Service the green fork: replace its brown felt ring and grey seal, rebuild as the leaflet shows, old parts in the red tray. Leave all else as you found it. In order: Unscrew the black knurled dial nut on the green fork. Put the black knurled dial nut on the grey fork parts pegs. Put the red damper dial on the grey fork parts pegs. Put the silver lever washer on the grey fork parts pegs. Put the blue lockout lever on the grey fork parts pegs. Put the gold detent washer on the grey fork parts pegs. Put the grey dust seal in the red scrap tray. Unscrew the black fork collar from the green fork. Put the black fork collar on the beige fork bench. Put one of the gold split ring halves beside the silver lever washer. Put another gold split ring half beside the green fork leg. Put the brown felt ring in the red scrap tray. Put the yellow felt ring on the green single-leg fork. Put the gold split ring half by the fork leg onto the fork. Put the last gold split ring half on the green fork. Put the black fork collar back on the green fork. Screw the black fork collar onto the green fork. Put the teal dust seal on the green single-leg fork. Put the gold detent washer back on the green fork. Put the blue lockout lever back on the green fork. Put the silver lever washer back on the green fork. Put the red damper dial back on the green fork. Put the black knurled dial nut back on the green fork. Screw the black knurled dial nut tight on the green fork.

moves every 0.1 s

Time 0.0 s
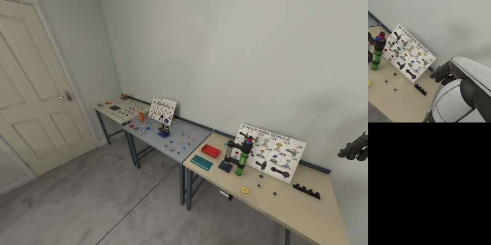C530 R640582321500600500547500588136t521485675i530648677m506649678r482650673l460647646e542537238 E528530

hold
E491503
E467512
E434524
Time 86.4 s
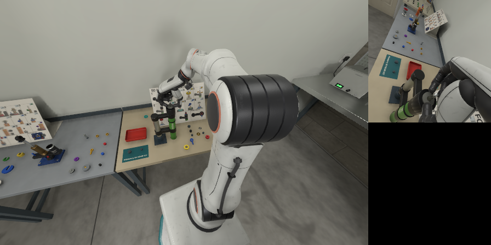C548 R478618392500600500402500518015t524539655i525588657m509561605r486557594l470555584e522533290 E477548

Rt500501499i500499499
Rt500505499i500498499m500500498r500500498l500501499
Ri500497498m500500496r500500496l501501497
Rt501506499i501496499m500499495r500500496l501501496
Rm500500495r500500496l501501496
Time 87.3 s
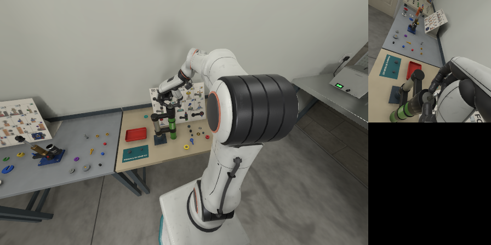C548 R478618392500600500402500518013t524540655i525588657m509561595r486558585l470558577e522533291 E477548

R500489499t500504499r499502498
R501487499m500501499
R501486499
R501486499
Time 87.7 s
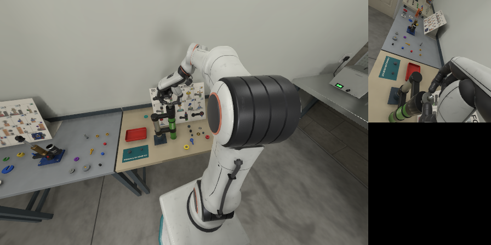C548 R478613392500600500402500518014t524540655i525587657m509563593r486559583l469558575e522533289 E477548

R500488500
R500492500
hold
hold
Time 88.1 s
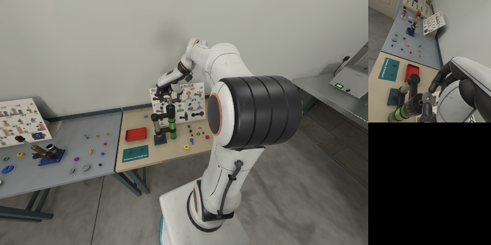C548 R478609392500600500402500518014t524540655i525587657m509563593r485559583l469558575e522533289 E477548

hold
hold
R501494499
R501489499
R501484499
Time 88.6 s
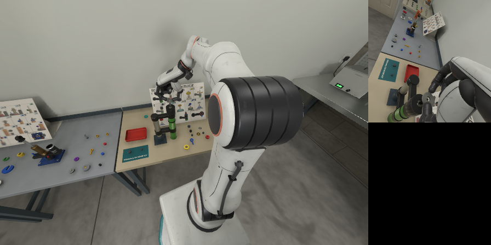C548 R478606392500600500402500518014t524540655i525587657m509563593r485559583l469558575e522533289 E477548

R499481500
R491479501500498499500
R480481501499495498500
R468491502499493498500
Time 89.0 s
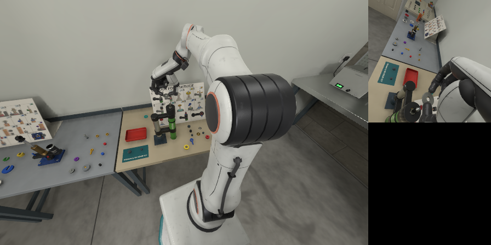C548 R472598393502600500401502514014t524540655i525587657m509563593r485559583l469558575e521533291 E477548

R460503504500492498500t501505498
R458518504500490497500
R460529504500489497500m500500499r500501499
R463538503500488497500t501506498i501495498m500501498r500501498l500501499
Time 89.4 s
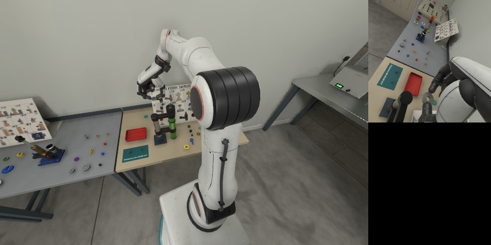C548 R455607395508600500400508498014t525540655i525588657m509563593r486560583l469558575e516535301 E477548

R468541503501487497500i501494497m500501497r500501497l500501498
R470544502501486497500t501507498i501493497r500501497
R471543502502486497500t500508497m500500498
R471543502502486496500l500500499
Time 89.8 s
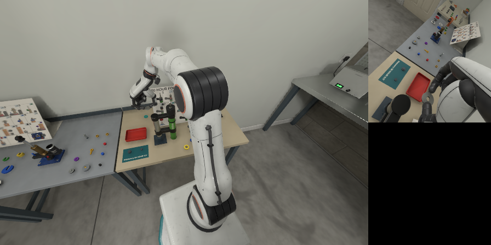C548 R442626396514599503404514477014t525540655i525587657m509564590r486561580l469559573e508541313 E477548

R470544501502486496500
R471543502502486497500
R471542502502487497500
R471543502503487497500
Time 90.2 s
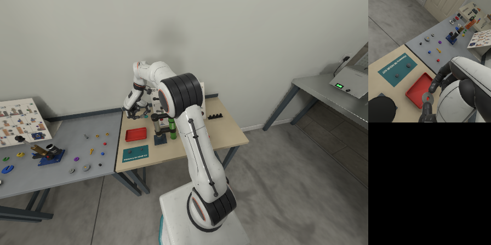C548 R429646397520598508412522458014t525540655i525588657m509563589r486561580l468559572e497550324 E477548

R471544501503487497500
R471543501503488498500
R472543502503488498500
R474544502503489499500
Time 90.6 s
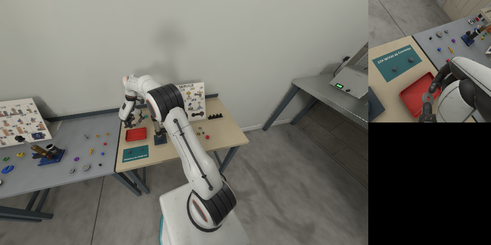C548 R416665398523596515422527444014t525540655i525588657m509563589r486561580l468559572e485562332 E477548

R478542501503491499500
R487536500502494500500
R494527500502497501500
R500513501501499501500
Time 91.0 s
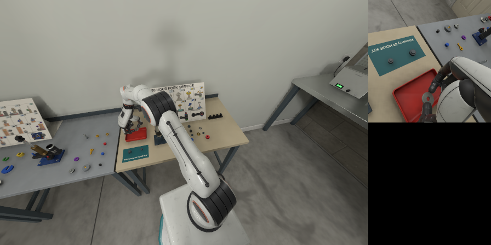C548 R411679399523595519427530439014t525540655i525588657m509563589r486561580l468559572e478572336 E477548

hold
hold
Rt500506498i500495498r500501499
Rt500504498i500496498m500500501r500501500l501500501
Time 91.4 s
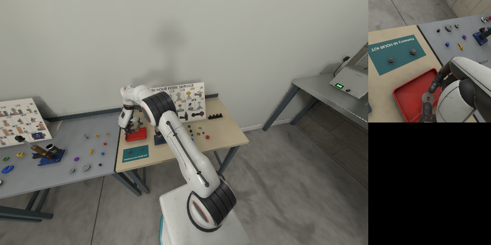C548 R411679399523596519427530438014t524540655i525588657m509563589r486561579l468559572e478572336 E477548

Rm500500502r500500502l501499502
Rm500500503r500499503
R502498500l501499502
hold
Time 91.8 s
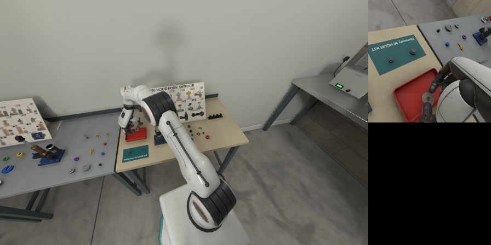C548 R411679399523596519427530438014t524540655i525588657m509563592r486560582l469558575e478572336 E477548

hold
Rm500499501r500499501
hold
R502502500
R504509500
R504515500
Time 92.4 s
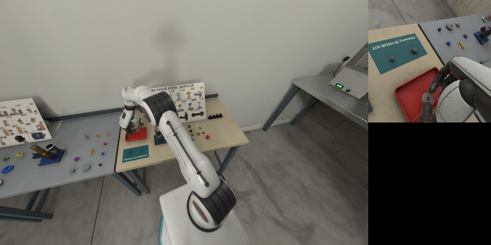C548 R412682399523596519427530438014t524540655i525588657m509562593r486559583l469558575e478572336 E477548

R503518500
R502516500
R501512500501499501500
R501506500
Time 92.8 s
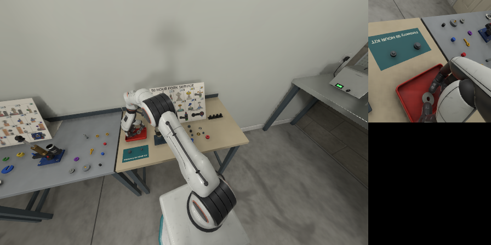C548 R412689400522596519427530438014t524540655i525588657m509562593r486559583l469558575e477575338 E477548

R501502499
hold
hold
Rt500503499i501497499
Rt500501500i500499500
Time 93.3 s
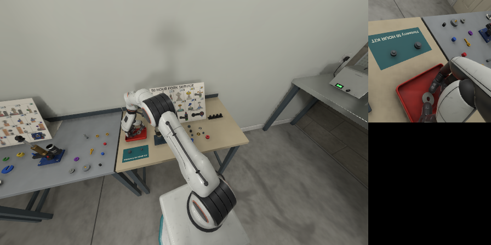C548 R412689400522596520427529438014t524540655i525587657m509562593r486559583l469558575e477575338 E477548

Rt500499500i500501500
Rt500498500i500502500
Rt500497500i500503500
Rt500497500i500503500
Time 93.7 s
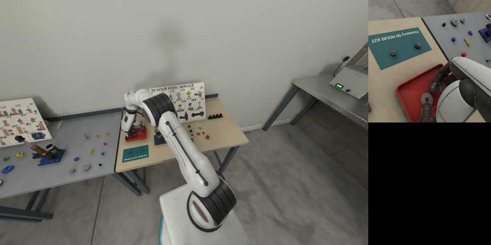C548 R412689400522596519427529438017t524538655i525589657m509562593r486559583l469558575e477575338 E477548

Rt499495500i498508500m500500502r500499502l500499501
Rt498491504i498515500m500499507r500499503l501498504
Rt498494504i497516502m500500508l501497504
Rt500498500i498514502m499500507r500500503l501498504
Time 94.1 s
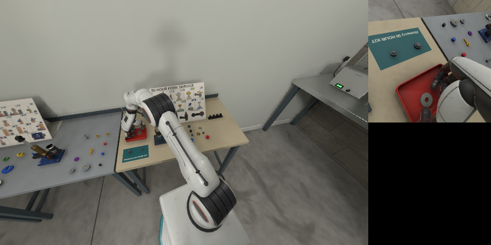C548 R412689400522596519427529438030t523530658i523600656m509562600r486558586l470555579e477575338 E477548

Ri498510503m499500505r500500503
R501501499t500501499r500500503l501500503
R501501499500500499500m500500502r499500503
R501499499i499505503r499500503l500500502
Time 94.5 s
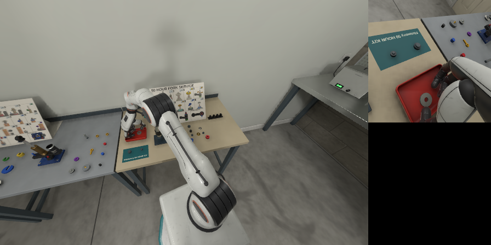C548 R412688400522596519427529438032t523531657i523606657m508562605r486558590l470555582e477575338 E477548

R501495499i499504503r500500503l500501502
R501486499i499502502r500499502
R502475499501501500500i499500501r500499502
R506460500500505501500i501495499
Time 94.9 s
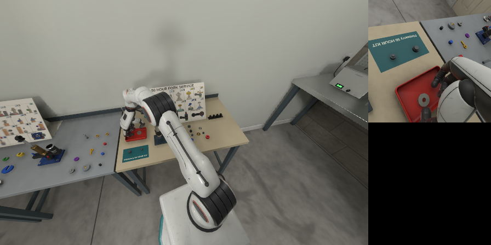C548 R412682399522596519427529438033t523531657i522608660m509562605r486557593l470555584e478572336 E477548

R512451500498510501500i501494498
R516446500498513502500
R518446499498514503500
R519446498498515503500
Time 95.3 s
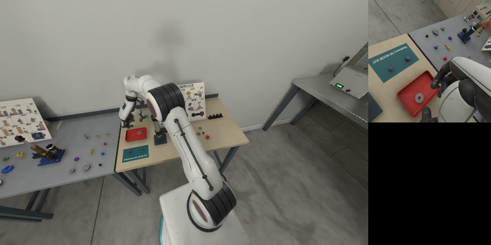C548 R418660399521597514416525452030t523531657i523603658m509562605r486557594l470555584e487559330 E477548

R519447498497516503500
R519447499497517503500
R519448499498518503500
R519449498498518503500
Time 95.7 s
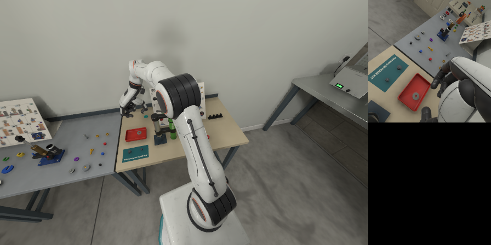C548 R425638398518598506405519474030t523531657i523603658m509562605r486557594l470555584e497548322 E477548

R519449498499518504500
R520450499499518504500
R520450498499518504500
R524453497500518504500
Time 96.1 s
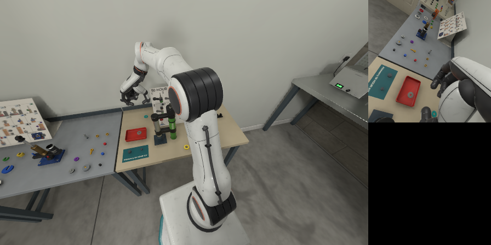C548 R433616398512599500401512501030t523531657i523603658m509562605r486557594l470555584e506540311 E477548

R528457496500517503500
R536464496500516503500
R542474495501515503500
R549485494501515503500
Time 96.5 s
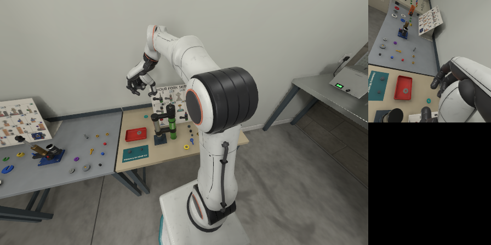C548 R447601396506600498404506527030t523531657i523603658m509562605r486557594l470555584e516535297 E477548

R553493493501515503500
R556498493501515502500
R555502493501513502500
R544510495501510501500
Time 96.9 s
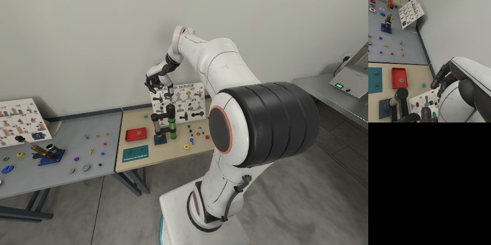C548 R470599393500600499412500547030t523531657i523603658m509562605r486557594l470555584e523532281 E477548

R533518497500508500500
R517524498500504499500
R506525499
R500516500
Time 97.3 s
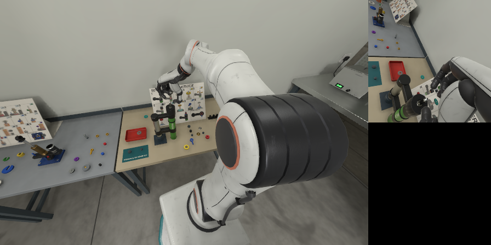C548 R479608392499600500416499554030t523531657i523603658m509562605r486557594l470555584e523532277 E477548

hold
R500500499
hold
hold
